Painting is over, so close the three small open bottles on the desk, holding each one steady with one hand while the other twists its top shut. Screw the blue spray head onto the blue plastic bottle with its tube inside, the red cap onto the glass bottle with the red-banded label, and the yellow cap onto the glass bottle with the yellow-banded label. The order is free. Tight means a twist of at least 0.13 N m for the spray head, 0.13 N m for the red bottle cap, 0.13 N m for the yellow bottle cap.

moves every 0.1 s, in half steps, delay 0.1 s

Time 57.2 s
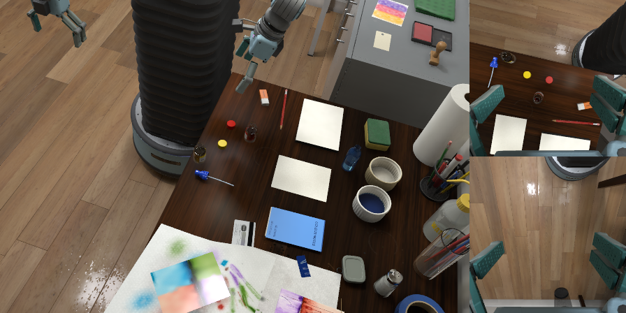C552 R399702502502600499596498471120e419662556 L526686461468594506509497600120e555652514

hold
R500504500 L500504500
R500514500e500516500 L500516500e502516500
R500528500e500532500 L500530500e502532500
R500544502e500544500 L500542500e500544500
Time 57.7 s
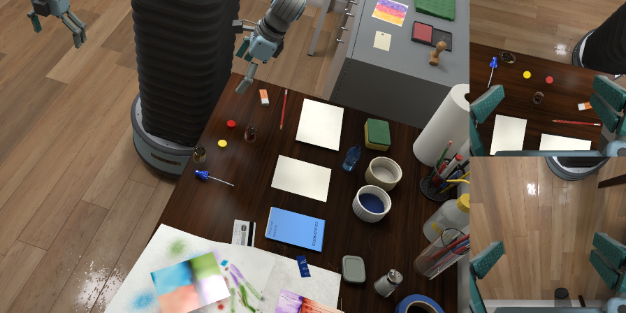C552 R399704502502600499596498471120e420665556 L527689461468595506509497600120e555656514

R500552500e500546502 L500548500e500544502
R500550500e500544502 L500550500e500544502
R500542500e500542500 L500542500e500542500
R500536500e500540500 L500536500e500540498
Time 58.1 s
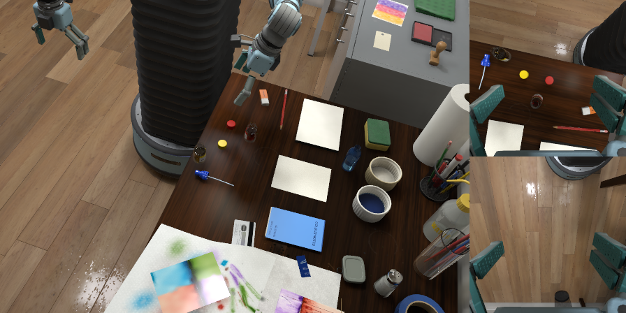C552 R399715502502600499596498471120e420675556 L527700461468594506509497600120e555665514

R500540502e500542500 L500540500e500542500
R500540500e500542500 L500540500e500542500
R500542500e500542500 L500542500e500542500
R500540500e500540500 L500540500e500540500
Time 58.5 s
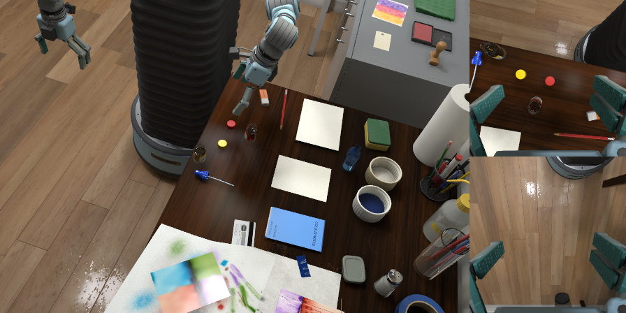C552 R399724502502600499596498471120e420684556 L527709461468594506509497600120e555675514

R500536500e500540500 L500536502e500538500
R500532500e500540498 L500532502e502538498
R500520500e498532498 L500520500e502530496
R500510500 L500510500
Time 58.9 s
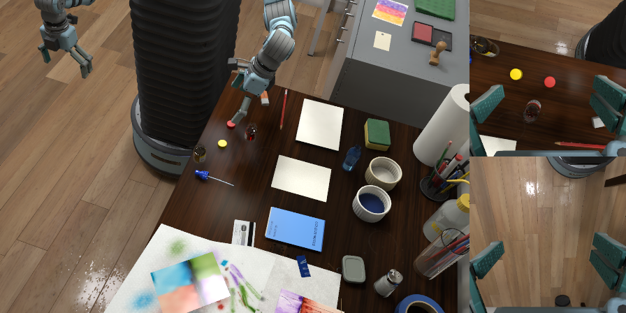C552 R399732502502600499596498471120e420693556 L527716461468594506509497600120e555683514

hold
hold
hold
hold
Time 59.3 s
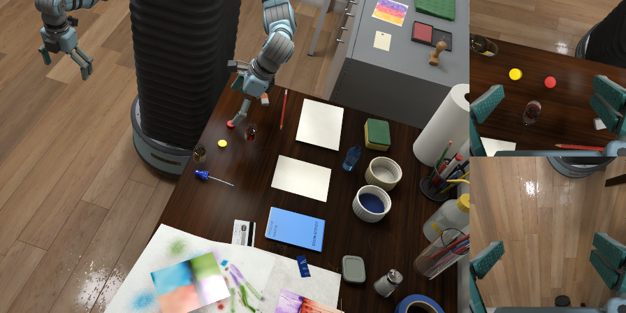C552 R399732502502600499596498471120e419693556 L527717461468594506509497600120e555683514

L498516502500498500460
L496532506500498500460
L495546508500500500460
L497554508500500500460
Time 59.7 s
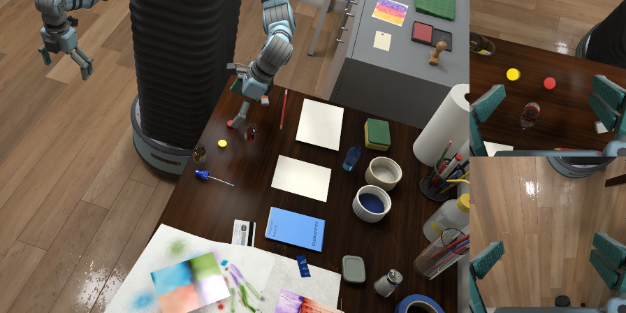C552 R399732502502600499596498471120e419693556 L526722462468594506509497600105e555685516

L500548506500500500460
L500538502500500500467
L498526500
L498518500
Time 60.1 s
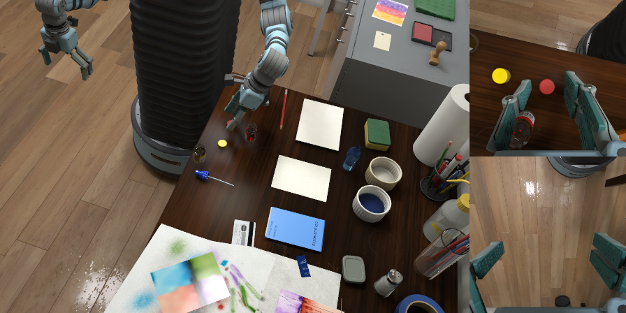C552 R399732502502600499596498471120e419693556 L526731462467594507509496600042e553688518

L500508500
L500502500498500500460
L500500500498500500460
L502500500500500500466
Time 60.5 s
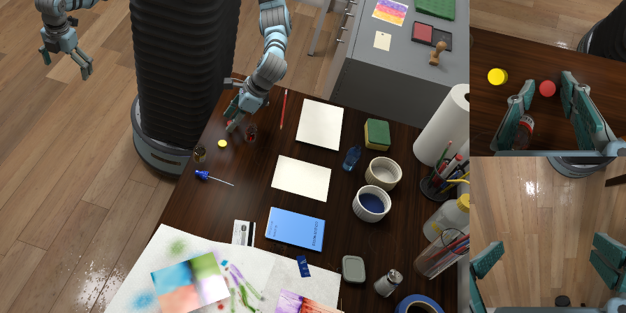C552 R399732502502600499596498471120e419693556 L525733462467594506509497600027e553688519

hold
L500498500
L500486500
L500470500
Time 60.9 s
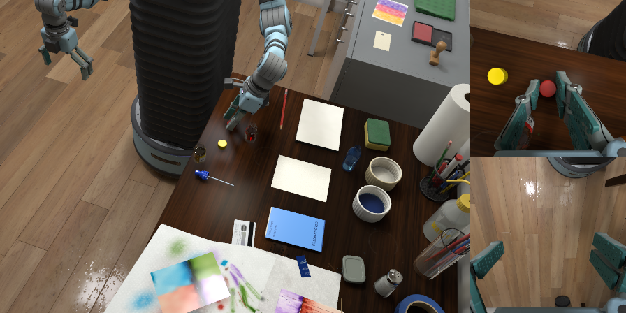C552 R399732502502600499596498471120e419693556 L526733462467594506509496600025e554688518

L504450496498498502500
L509436489498494506500
L524424478497486510500
L538422471495478510500
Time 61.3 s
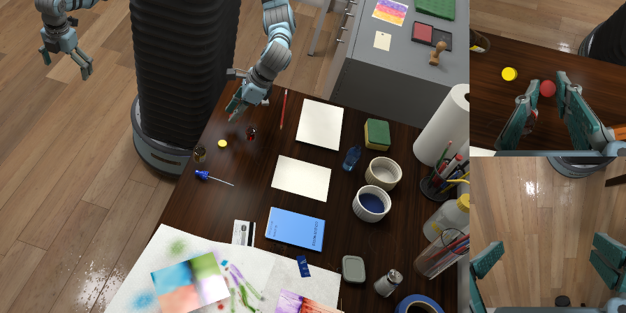C552 R399732502502600499596498471120e419693556 L527721460465594503505499600025e559683516

L562440473500468504500
L580464476506460498500
L576486480506462494500
L557500485505470490500
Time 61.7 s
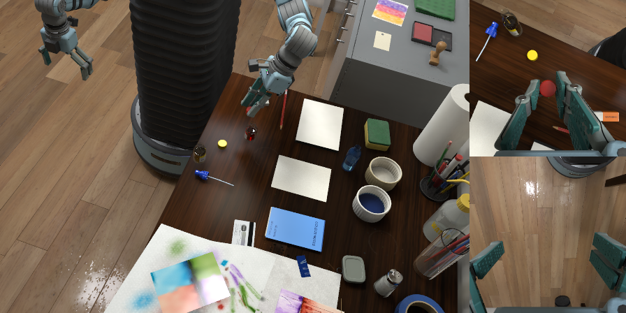C552 R399732502502600499596498471120e419693556 L541709455464593495480497598025e568676515

L531504492503484492500
L510502499
hold
hold
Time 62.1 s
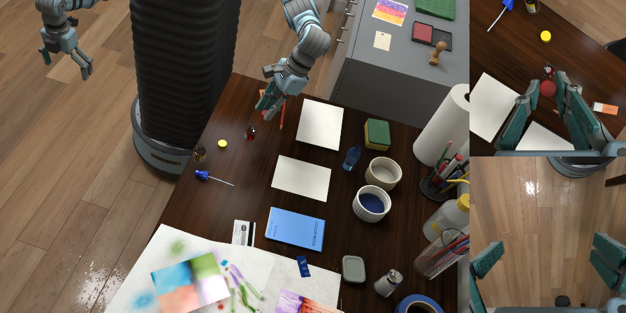C552 R399732502502600499596498471120e419693556 L547710453468594493470497595025e569675515

L492504499
L484510499
L476514498
L470516496
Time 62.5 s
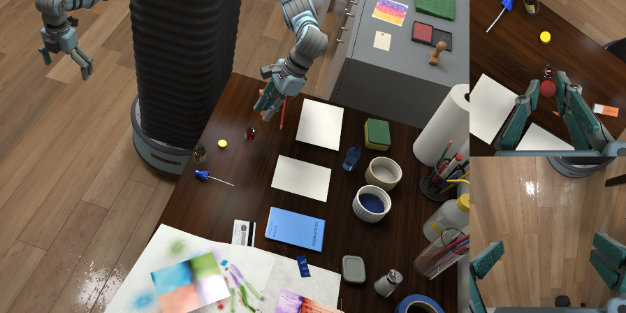C552 R399732502502600499596498471120e419693556 L545711453468594493470497595025e567677515

L472516496
L478514496
L486514499
L496512500
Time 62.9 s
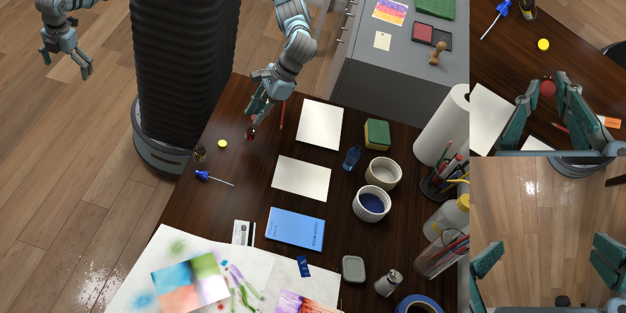C552 R399732502502600499596498471120e419693556 L539715452468594493470497595025e563679514

L500512500
L500512500
L498512502
L498516502
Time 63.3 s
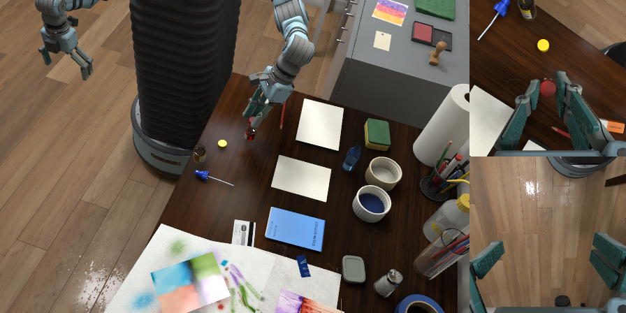C552 R399732503502600499596498471120e419693556 L539717452468594493470497595025e563680515

hold
hold
hold
hold
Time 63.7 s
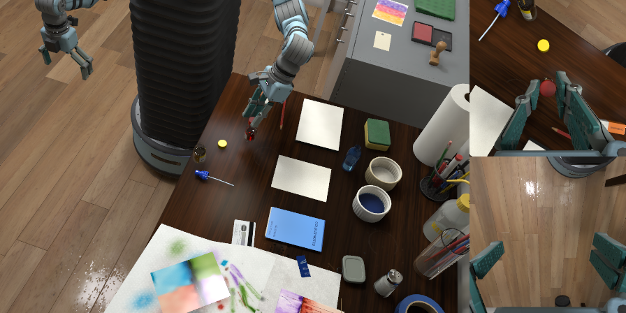C552 R399732503502600498596498471120e419693556 L539717452468594492470498595025e563680515

hold
L500506502
L502496502
L514484505
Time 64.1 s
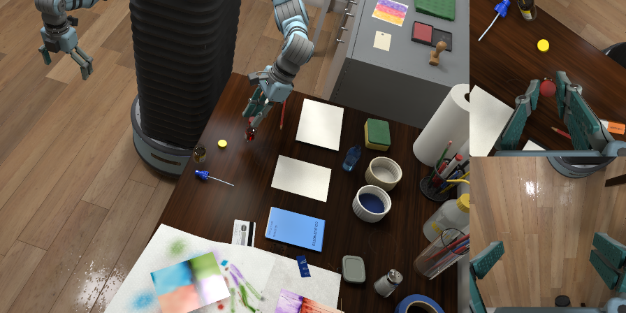C552 R399732503502600499596498471120e419693556 L539716452468594492470498595025e563680515

L527474508
L535478511
L531486513
L519494508
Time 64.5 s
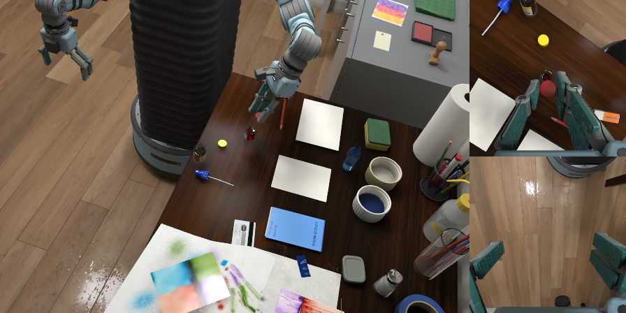C552 R399732502502600499596498471120e419693556 L545712454468594493470497595025e569677516

hold
hold
hold
R500500502 L490502497
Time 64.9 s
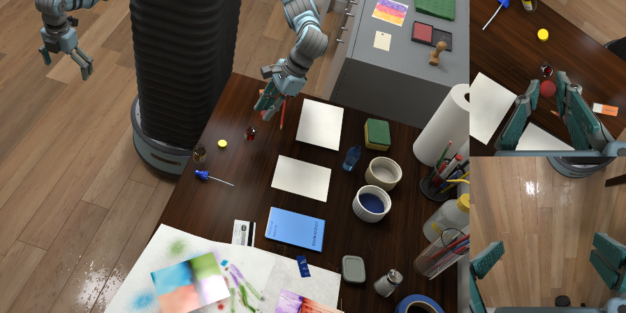C552 R399732502502600499596498471120e419693556 L546712454468594493470497595025e570676516

L482504495
L475506490
L471508486
L473508486
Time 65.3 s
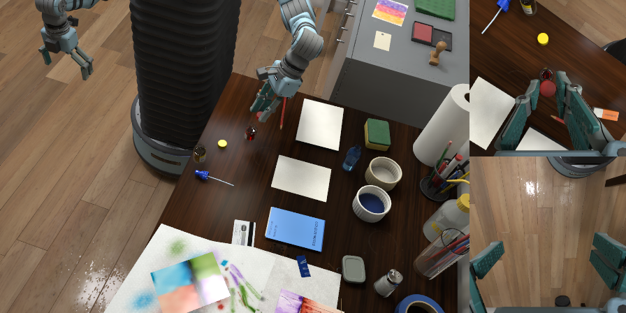C552 R399732503502600499596498471120e420693556 L542713453468594494470496595025e565678514

L481508490
L492510497
L498512500
L500512500
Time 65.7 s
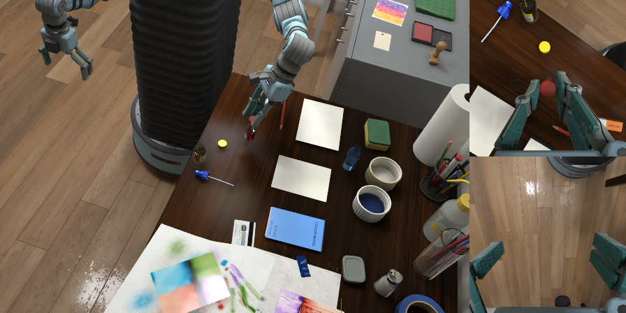C552 R399732502502600499596498471120e419693556 L539715451468594493470497595025e562679514

L500512500
L500510500
L500508500
hold
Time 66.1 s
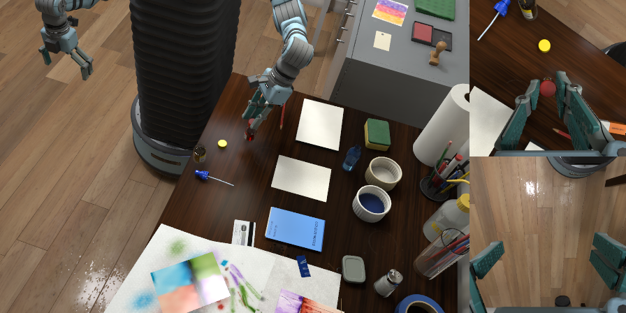C552 R399732502502600499596498471120e419693556 L539718451468594493470497595025e562679514

L500502500
hold
hold
hold
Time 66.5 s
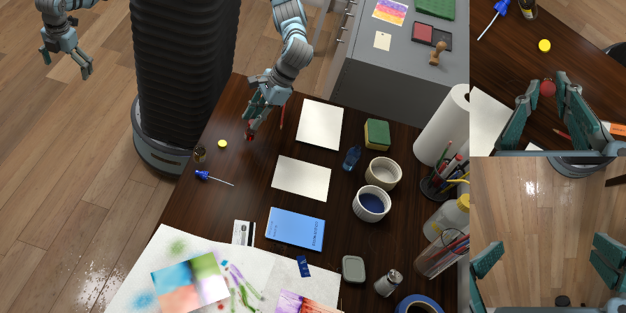C552 R399732503502600499596498471120e419693556 L539718451468594493470497595025e562679514

hold
hold
hold
hold
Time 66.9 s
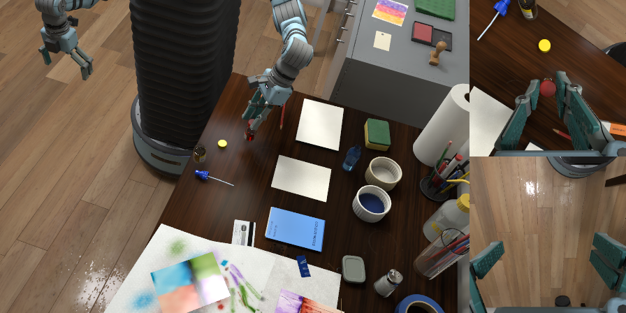C552 R399732503502600499596498471120e419693556 L539718451468594493470497595025e562679514

hold
hold
hold
hold
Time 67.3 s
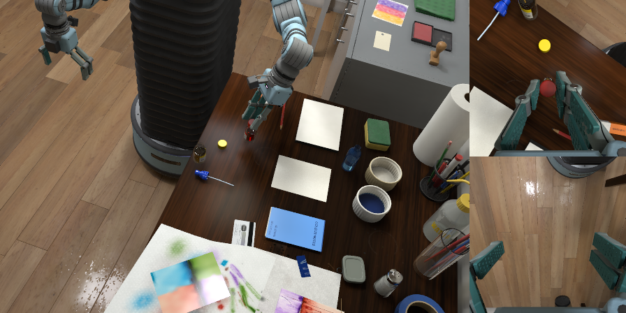C552 R399732503502600499596498471120e419693556 L539718451468594493470497595025e562679514

L500502500500498500521
hold
hold
hold
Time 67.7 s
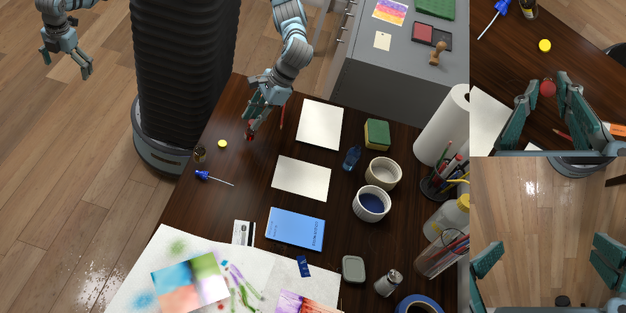C552 R399732503502600499596498471120e419693556 L539718451468594493469497595041e562680514

hold
hold
L502496500
L506486502500502500500
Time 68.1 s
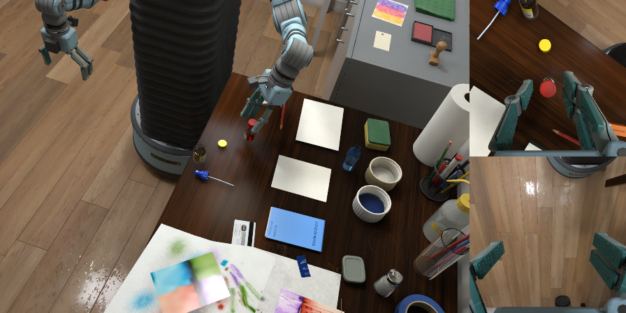C552 R399732503502600499596498471120e419693556 L539718451468594493469497595046e562679514

L514476505500504504500
L523478508499510518500
L531488511495516534511
L537508513490514553500
